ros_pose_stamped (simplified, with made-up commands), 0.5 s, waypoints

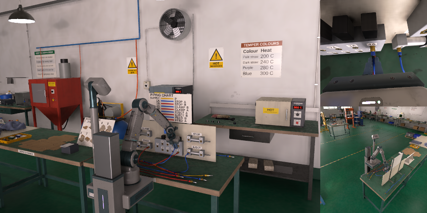R 612 -83 931, 50 0 -87, 0 -100 0, 7. Base. Camera -1317 -1062 1625, 85 50 -16, 50 -87 -3
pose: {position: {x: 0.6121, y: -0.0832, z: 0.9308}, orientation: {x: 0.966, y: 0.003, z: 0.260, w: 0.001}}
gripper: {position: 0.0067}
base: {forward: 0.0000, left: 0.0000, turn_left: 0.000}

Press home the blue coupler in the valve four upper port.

pose: {position: {x: 0.6054, y: -0.0821, z: 0.9317}, orientation: {x: 0.966, y: 0.002, z: 0.259, w: 0.001}}
gripper: {position: 0.0043}
base: {forward: -0.0003, left: 0.0000, turn_left: 0.000}
